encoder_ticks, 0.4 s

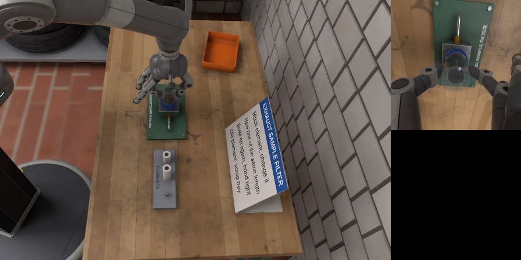R joints -11 52 38 92 -54 59 -153, 534 369 968, 0 0 -100, -93 -37 0, 40, tips 0 -33 175, 30 104 173, 0 30 177, -30 98 175. Torso joints 870. Camera 765 -289 1824, -10 53 -84, 95 29 7
1919,2637,2481,3090,1429,2719,302,40,0,-33,175,30,104,173,0,30,177,-30,98,175,870

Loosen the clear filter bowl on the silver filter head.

1906,2628,2459,3094,1455,2705,433,49,0,-39,175,30,99,175,0,35,177,-30,98,175,870
